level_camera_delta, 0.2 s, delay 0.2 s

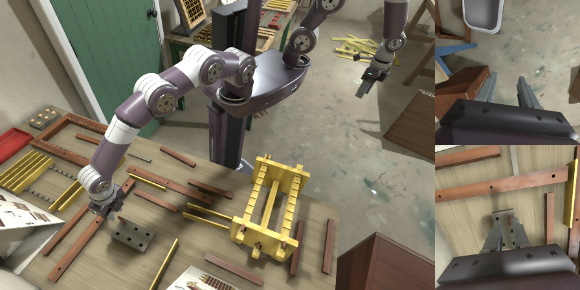R -338 730 334, -11 99 4, 39 1 92, 26. L 642 570 817, 0 100 0, 77 0 64, 44. Base. Camera 845, 1 75 66, 100 -2 0

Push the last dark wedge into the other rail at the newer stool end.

R501504501 L500500500500500500500
